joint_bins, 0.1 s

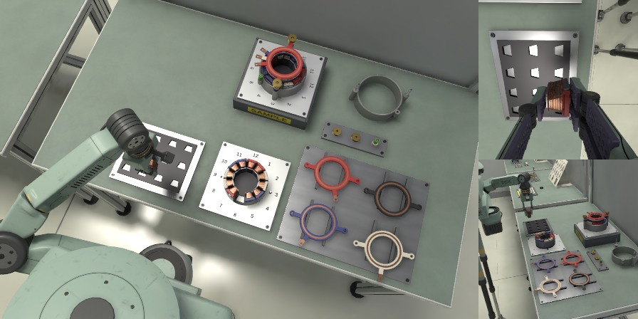R joints -104 111 56 128 52 101 56, 479 154 147, 0 1 -100, -100 0 0, 29. Torso joints 586. Base. Camera 243 -183 1193, 30 10 -95, 32 -95 0

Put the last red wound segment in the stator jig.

144 129 125 133 124 125 106 43 129 128 128 128
